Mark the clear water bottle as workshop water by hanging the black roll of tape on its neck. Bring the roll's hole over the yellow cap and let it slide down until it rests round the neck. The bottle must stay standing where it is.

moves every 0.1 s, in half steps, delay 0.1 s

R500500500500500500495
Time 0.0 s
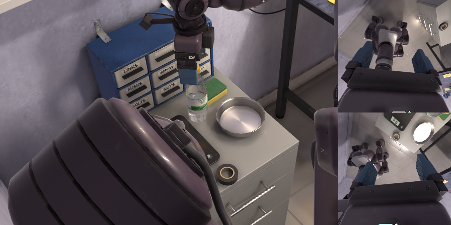C548 R495683445500600500520500598094e578633469 L486680337500600500520500598094e485562289

R504512501500502500500
R511530499500506500491
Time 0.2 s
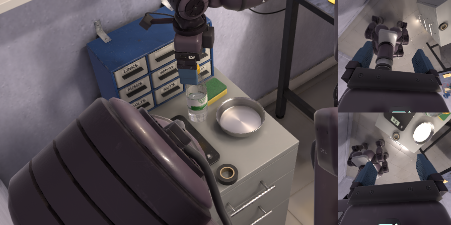C548 R495683445500600500520500598094e578633469 L486680337500600500520500598094e485562289

R520554498500510500500
R524574499500512500496
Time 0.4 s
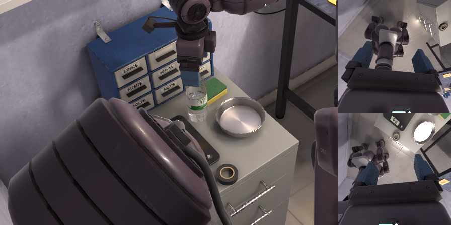C548 R496687445500600500523500597085e579635469 L486680337500600500520500598094e485562289

R527588498500512500500
R527594496500512500495
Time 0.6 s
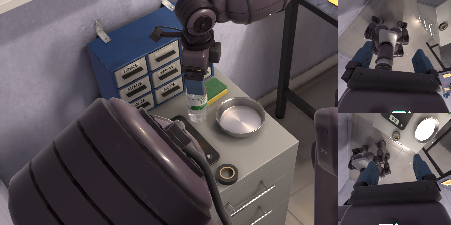C548 R500698445500600500528500596081e582640469 L486680337500600500520500598094e485562289

R526596493500514500500
R526598493500514500500
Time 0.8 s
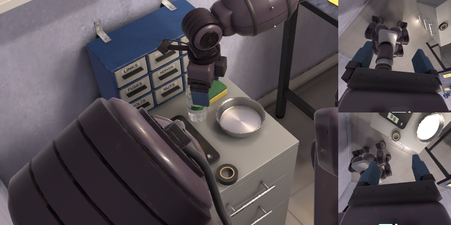C548 R502706444500600500532500595076e583641468 L486680337500600500520500598094e485562289

R525600494500512500500
R522600497500512500500
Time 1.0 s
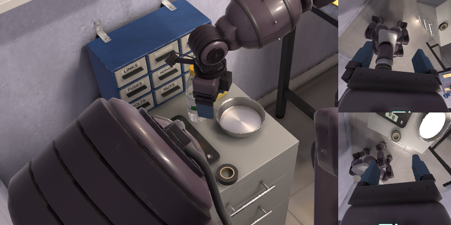C548 R505719443500600500537500593076e585649468 L486680337500600500520500598094e485562289

R521600499500514500500
R523600500500514500500
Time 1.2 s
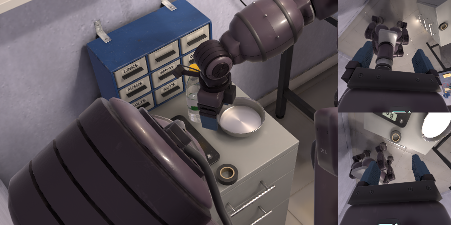C548 R507727443501600500540500591076e585652468 L486680337500600500520500598094e485562289

R524602499499512502500
R526602500500512500500
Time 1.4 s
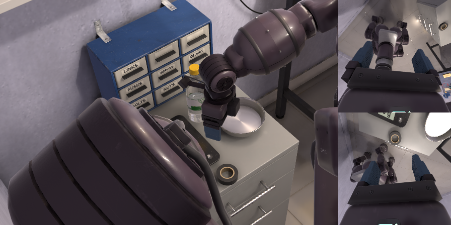C548 R509737443501600500545500589076e587660466 L486680337500600500520500598094e485562289

R523602500502514501500
R516598500502514501500
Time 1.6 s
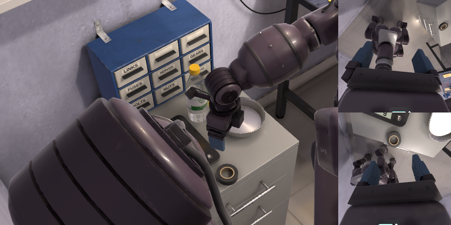C548 R512748443501600500549500587076e589667464 L486680337500600500520500598094e485562289

R510590497500512500500
R506576499500512500500
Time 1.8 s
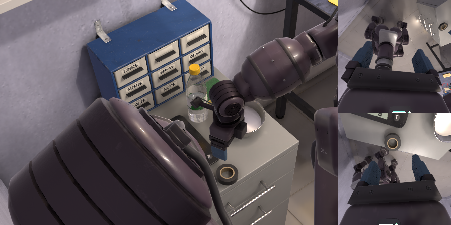C548 R513758443500600500553500585076e590674461 L486680337500600500520500598094e485562289

R504560498500512500500
R503544500500510500500
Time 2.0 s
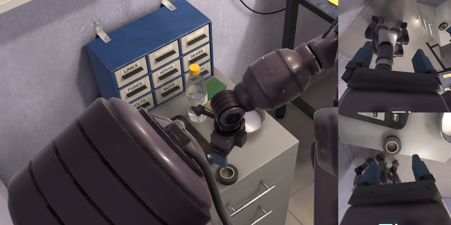C548 R514766443500600500557500582076e590681459 L486680337500600500520500598094e485562289

R500526500500506500500
hold
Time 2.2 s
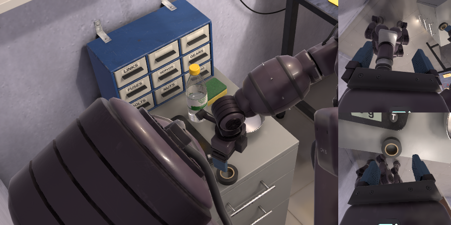C548 R514770443500600500559500580076e590684457 L486680337500600500520500598094e485562289

R500502500
hold
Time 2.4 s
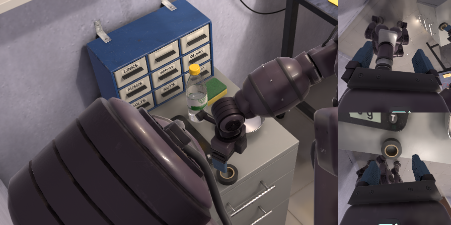C548 R514771443500600500560500580076e590685457 L486680337500600500520500598094e485562289

hold
R495510496
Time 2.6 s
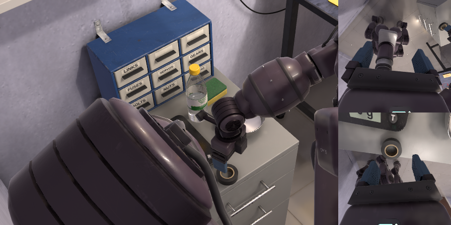C548 R514771443500600500560500580076e590685457 L486680337500600500520500598094e485562289

R488524493
R487542490
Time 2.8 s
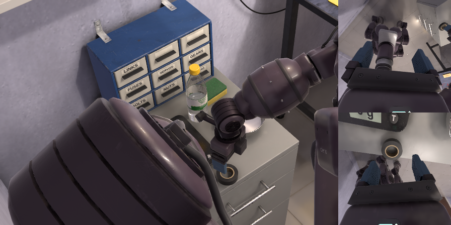C548 R513772442500600500560500580076e590686456 L486680337500600500520500598094e485562289

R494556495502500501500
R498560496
